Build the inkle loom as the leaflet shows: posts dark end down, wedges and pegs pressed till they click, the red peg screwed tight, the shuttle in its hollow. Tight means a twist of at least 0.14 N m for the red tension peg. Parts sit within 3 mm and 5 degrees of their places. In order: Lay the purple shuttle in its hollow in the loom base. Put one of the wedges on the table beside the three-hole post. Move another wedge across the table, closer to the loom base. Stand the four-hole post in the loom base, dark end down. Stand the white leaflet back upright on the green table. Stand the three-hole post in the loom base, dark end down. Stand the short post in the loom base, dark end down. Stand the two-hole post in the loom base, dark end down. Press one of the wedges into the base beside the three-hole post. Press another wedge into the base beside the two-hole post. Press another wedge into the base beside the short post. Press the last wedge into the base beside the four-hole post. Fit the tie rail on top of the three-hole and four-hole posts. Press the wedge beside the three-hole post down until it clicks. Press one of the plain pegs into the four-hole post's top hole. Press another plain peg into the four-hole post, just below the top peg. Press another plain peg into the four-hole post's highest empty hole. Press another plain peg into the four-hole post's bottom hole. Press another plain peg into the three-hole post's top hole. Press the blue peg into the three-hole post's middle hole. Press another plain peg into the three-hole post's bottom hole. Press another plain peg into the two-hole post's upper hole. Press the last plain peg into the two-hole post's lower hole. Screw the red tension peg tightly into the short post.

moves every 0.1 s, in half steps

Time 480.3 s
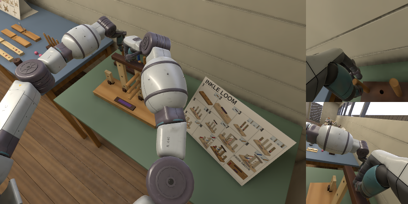C553 R469639417471594519460469586000t518558650i526567656m509556579e507621277 L442686504500600501489501401015t521459653i534425655m509423654e370632385

Li500505500m500504500
Lt500495500i500506500m500504500
Lt500498499i500502499m501500500
Lt501491497i499503498m500502498
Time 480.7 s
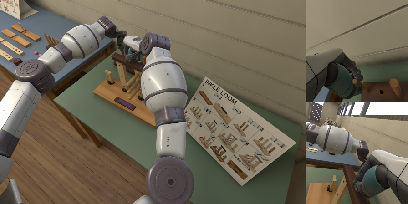C553 R469639417471594519460469586000t518558650i526567656m509556579e507621277 L442686504500600501489501401009t521457654i534429655m509426655e370632385

Lt502485494i498505497m500505497
Lt502482494i498508497m499508497
Lt502484495
hold
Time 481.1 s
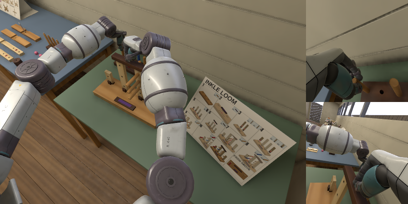C553 R469639417471594519460469586000t518558650i526567656m509556579e507621277 L442686504500600501489501401006t522454653i534429654m509426654e370632385

hold
L503490507m500507497
L500470504
L489456487500510504500
L475462467502520512500
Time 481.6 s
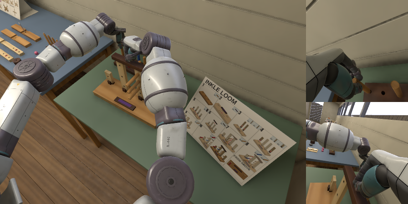C553 R469639417470594519460469586000t518558650i526567656m509556579e507621277 L441680503499600501487501401006t522454653i534429654m509426654e368630385

L462474450504528518500
L456490440503532520500e390488490
L453504437501534521500e395492488
L455508436501534521500e405496486
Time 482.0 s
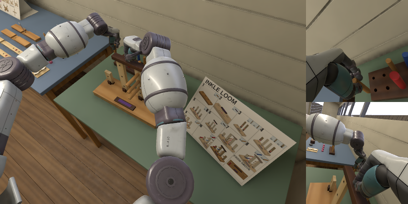C553 R469639417471594519460469586000t518558650i526567656m509556579e507621277 L433674492488599506469502405006t522454653i534429654m509426654e347628384

L455510436501534521500e408502481
L456508435503534520500
L456506435504532522500
L458506434504532522500
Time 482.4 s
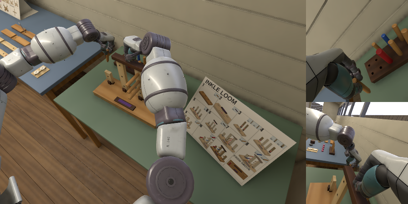C553 R469639417470594519460469586000t518558650i526567656m509556579e507621277 L422674477475596516446500416006t522454653i534429654m509426654e329629380

L462504433506532521500
L466502432506532521500
L469498428510532522500
L475494428512532521500
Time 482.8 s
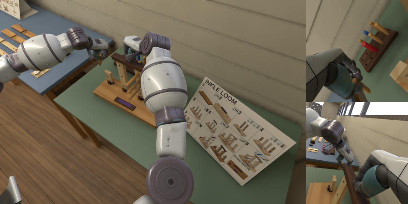C553 R469639417470594519460469586000t518558650i526567656m509556579e507621277 L414672462467590529429496430006t522454653i534429654m509426654e314631374

L482490428516530520500
L488486428518530519500t501486495
L493486430519528516500
L498488432519528516500
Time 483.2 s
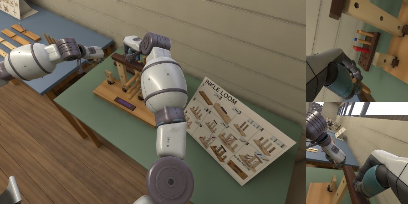C553 R469639417470594519460469586000t518558650i526567656m509556579e507621277 L411668447464580548416495445006t522454653i534429654m509426654e303633368

L500496436521528516500
L500504438521530516500
L498514443518532515500
L497522446516532515500
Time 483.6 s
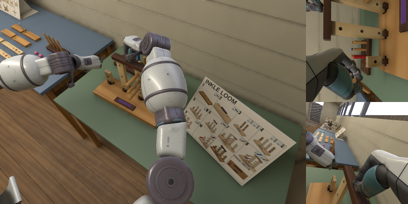C553 R469639417470594519460469586000t517558650i526567656m509556579e507621277 L411665436467569565408494460006t522454653i534429654m509426654e294636362

L496532450516532515500
L497538452516532515500
Re499518503 L498542456516532513500e457518465
L501542457516532513500e459520464
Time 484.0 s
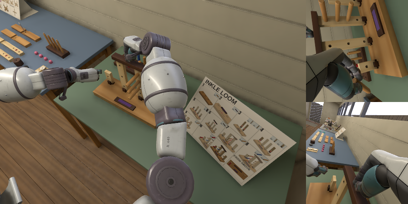C553 R469639417470594519460469586000t518558650i526567656m509556579e507621277 L410671424479556580402487483006t522454653i534429654m509426654e285638355

L509542456518534513500
L517544455518534513500
L530542455517534511500
L536540454519532510500
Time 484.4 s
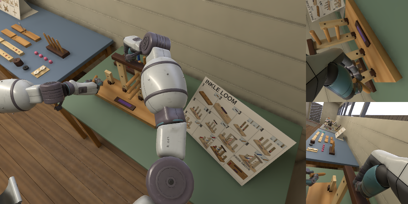C553 R468639417471594519460469586000t517558650i526567656m509556579e507621277 L413677414494544590402480504006t522454653i534429654m509426654e280640350

L544538452521532509500
L550538451521532509500
L559536452521534509500
L565536452521534509500
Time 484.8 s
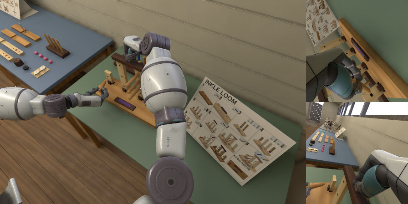C553 R468639417471594519460469586000t517558650i526567656m509556579e507621277 L424682403513530595407472522006t522454653i534429654m509426654e282639352

L568534453520532507500m499508496
L572532452522532507500
L575532450522532507500
L578532452522532507500
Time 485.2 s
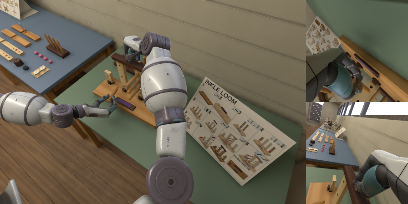C553 R469639417471594519460470586000t517559650i526567656m509556579e507621277 L436687393530517594414464535006t521454653i534429654m508426653e290639359

L579532453521532505500
L576530459519532506500
L569528468517528506500e555502537
L562522483515522505500e553496533
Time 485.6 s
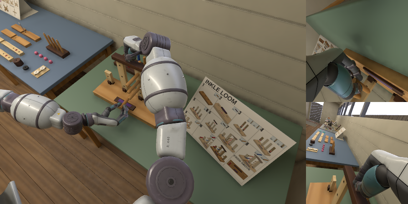C553 R469639417471594519460470586000t517558650i526567656m509556579e507621277 L454692382551505586425453547006t521454653i534429654m508426653e302640368

L547514506510514503500
L532510522
L514508520
L505506513
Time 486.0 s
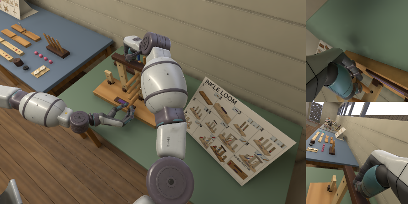C553 R469639417471594519460469586000t517559650i526567656m509556579e507621277 L461692383556501583429450549006t521454653i534429654m508426653e308639371

hold
hold
hold
Lt500486495m500507497
hold
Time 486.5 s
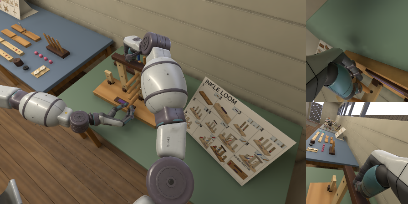C553 R469639417471594519460469586000t517559650i526567656m509556579e507621277 L461692383556501583429450549006t521454653i534429654m508426653e308639371

L502504506
hold
L503504507
hold
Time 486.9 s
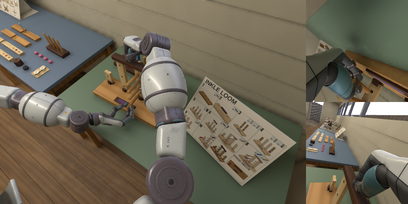C553 R469639417471594519460469586000t517559650i526567656m509556579e507621277 L461692383556501583429450549006t521454652i534429654m508426653e308639371

hold
hold
L503508507498500501500
L506508511496498501500
L509510514
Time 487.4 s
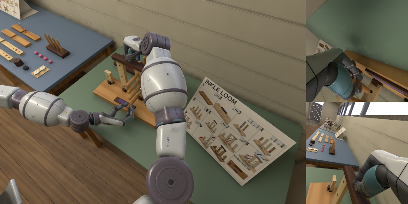C553 R468639417471594519460469586000t517559650i526567656m509556579e507621277 L461692383556503583428450549006t521454652i534429654m508426653e308639371

L510510515497498503500
L508512516497498503500
hold
L504508511
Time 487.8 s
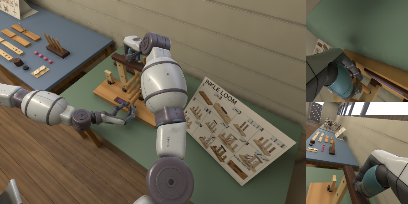C553 R469639417471594519460469586000t517559650i526567656m509556579e507621277 L462693385555504584429450549006t521454652i534429654m508426653e310639372

L504506511498500501500
L507506512
L506506511
L506508511
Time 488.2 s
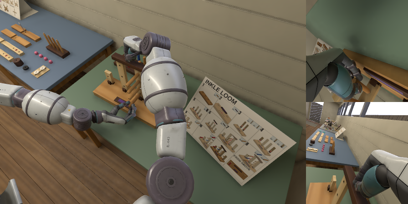C553 R469639417471594519460469586000t517559650i526567656m509556579e507621277 L463693386555505584429450549006t521454652i534429654m508426653e311639372

L504508511
L504506511
L504506511
L506506511
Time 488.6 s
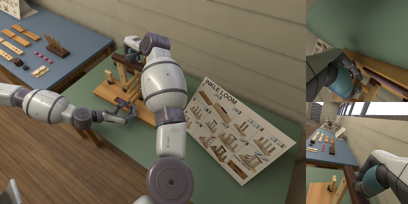C553 R469639417471594519460469586000t517559650i526567656m509556579e507621277 L463693387555504584429450549006t521454652i534429654m508426653e311639373

L506508511
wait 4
L503506507
hold
L506506511
L507508512
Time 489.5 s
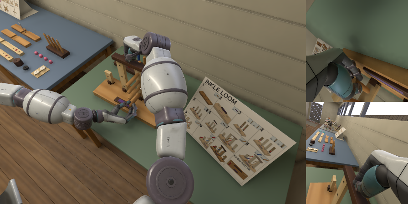C553 R468639417471594519460469586000t517559650i526567656m509556579e507621277 L464693387555505584429450549006t521454652i534429654m508426653e311639373

L507508514
L506508515
L506506515
L506506517
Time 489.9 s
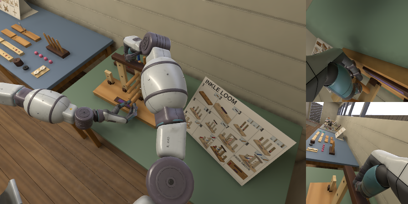C553 R468639417471594519460469586000t517559650i526567656m509556579e507621277 L464693387555505584429450549006t521454652i534429654m508426653e312639373

L506508517
L509508518
L509508518
L510506520
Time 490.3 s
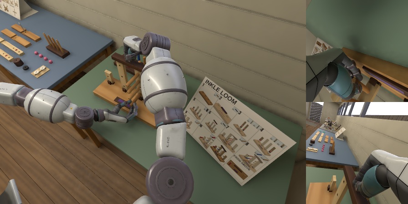C553 R468639417471594520460469586000t517559650i526567656m509556579e507621277 L465693388555505583429450550006t521454652i534429654m508426653e312639373

L508508522
hold
hold
hold
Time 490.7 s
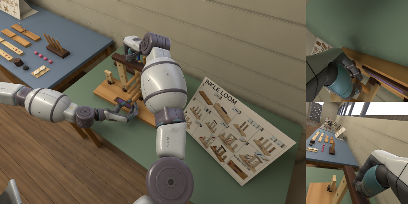C553 R468639417471594520460469586000t517559649i526567656m509556579e507621277 L465693389555505583429450550006t521454652i534429654m508426653e313639373

hold
L504508511t500490497i499506498m500506498
L503508507499500498500t500497499i500502499m500502499
L502508506t500501500i500499500m500499500
hold
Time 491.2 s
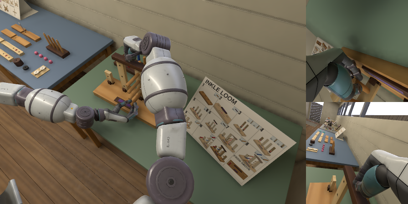C553 R469639417471594520460469586000t517559649i526567656m509556579e507621277 L465693389555504583428451550008t521456652i534428654m508425653e312639373

L503506507498500501500i500499500m500499500
Lt500501500i500499500m500499500
Lt500503500i500497500m500497500
Lt500508500i500491500m500492500
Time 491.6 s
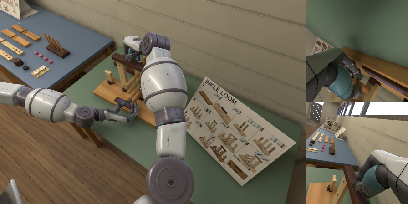C553 R469639417471594519460469586000t517559649i526567656m509556579e507621277 L465693389555504583429451550013t521458653i534426654m508423653e312639373

Lt501509500i500489500m501490500
Li499493501m501494501
Lm501499501
L497506497t500502501i500499500m500500501
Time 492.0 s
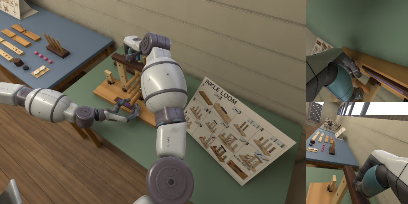C553 R469639417471594519460469586000t517559649i526567656m509556579e507621277 L465693389555504583429451550029t521466653i533417655m509416654e312639373

L487506482m500501500
L471492473496498500500
L456466478488496496500t500501500
L447436494479494491500
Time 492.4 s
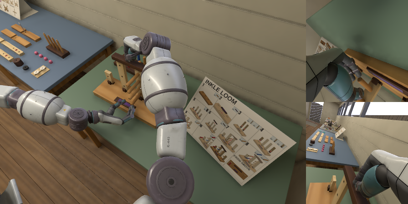C553 R469639417471594519460469586000t517559649i526567656m509556579e507621277 L458688383554508584427455551030t521467653i534417654m509416654e306639370

L444418510474494488500
L446408522472492487500
L449406528471492485500
L452404531471490485500e435508445
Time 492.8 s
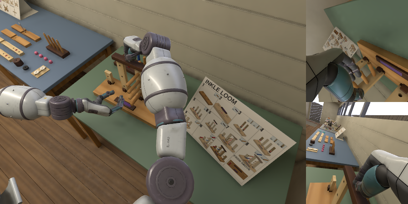C553 R469639417471594520460469586000t517559649i526567656m509556579e507621277 L447670386550519584420472554031t521468653i534417654m509416654e290638359

L451404533471490485500e443512451
L453402535471492485500e454512457
L454404537471492485500
L462404540470490488500
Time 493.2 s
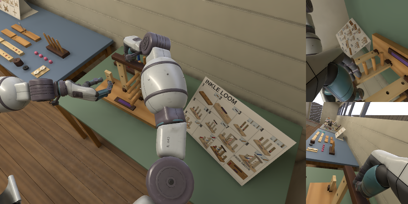C553 R468639417471594520460469586000t517559649i526567656m509556579e507621277 L437649391548531582415491552031t521468653i534417654m509416654e280640350

L470404545468490489500
L487416562467490491500
L508438589466490496500
L524464610465488503500
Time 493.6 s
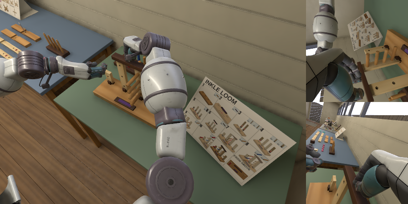C553 R468639417471594520460469586000t517559649i526567656m509556579e507621277 L435634403544547577412506547031t521468653i534417654m509416654e282638352

R500542513 L532482620463490505500
L535494617465492509500
L538498614464494511500
L543502608465496515500
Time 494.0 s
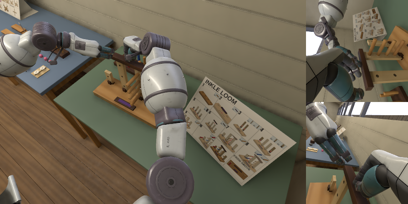C553 R468639417471594520460469586000t517559649i526567656m509556579e507621277 L441632424537568564409511541031t521468653i534417654m509416654e297632364

Re500516504 L546502607463498516500e603460559
L549510601464498518500
L550514599466498517500
L551534592466496517500
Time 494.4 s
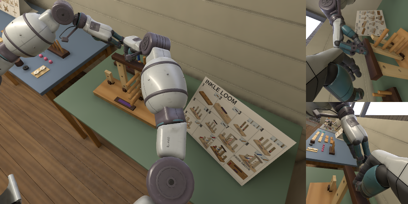C553 R468639417471594520460469586000t517559649i526567656m509556579e507621277 L450633442528585545408511538031t521468653i534417654m509416654e319625376

L555548588466492517500
L556568581466490517500e621482532
L557582573468488516500e619488526
L555596563472486517500e612498520
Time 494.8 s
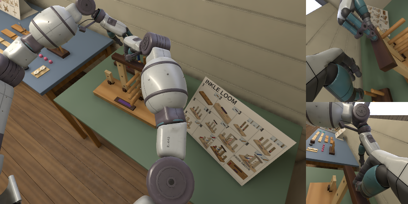C553 R469639417471594519460469586000t517559649i526567656m509556579e507621277 L460645455516596524405509530031t521468653i534417654m509416654e343621382

L554604552474484516500e604510515
L551610545476482515500e600520510
L547612540477482513500e597526508
L545604534481484511500e591524502
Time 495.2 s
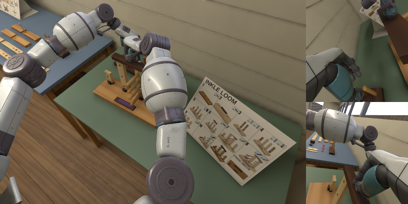C553 R469639417471594519460469586000t517559649i526567656m509556579e507621277 L469664461506599508402504518031t521468653i534417654m509416654e364624385

L537590531485488510500
L531572525488490509500
L521556522491492505500
L515538516495494504500
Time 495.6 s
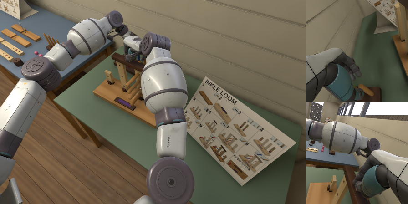C553 R469639417471594519460469586000t517559649i526567656m509556579e507621277 L474676464501600500401501512031t521468653i534417654m509416654e380628384

L507522512497498503500
hold
hold
hold
hold
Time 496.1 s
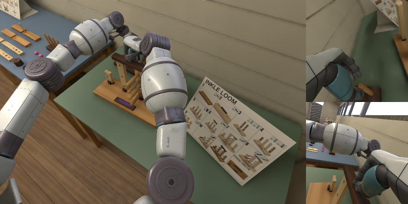C553 R468639417471594520460469586000t517559649i526567656m509556579e507621277 L474677465500600500401500511031t521468653i534417654m509416654e383629384

L503510507
L503512507
hold
L503512507
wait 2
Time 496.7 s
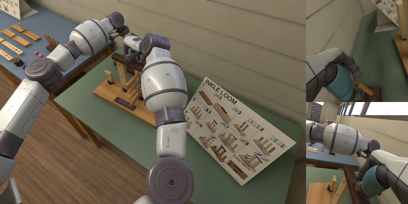C553 R468639417471594520460469586000t517559649i526567656m509556579e507621277 L474677465500600500401500511031t521468653i534417654m509416654e383629384

L501516508
L500522506
L498532507497500499500
L498536507
